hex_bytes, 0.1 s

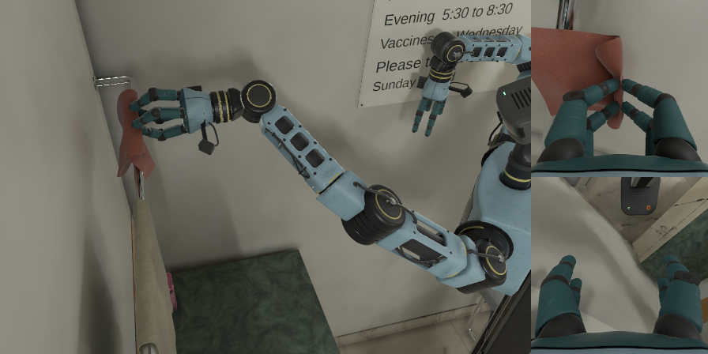R 480 731 1127, 0 100 0, -51 0 -86, 112, tips 19 -66 131, 19 66 131, -19 66 131, -19 -66 131. L -228 451 695, -97 2 -23, 8 -90 -43, 1, tips 19 9 128, 19 -8 128, -19 -7 128, -19 9 129. Camera 2161, 0 65 76, 100 0 0

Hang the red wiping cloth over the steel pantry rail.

8008008008008008000008008008008008008008008008008008008008297AF816846824885FFF800800800800800800800800800800800800
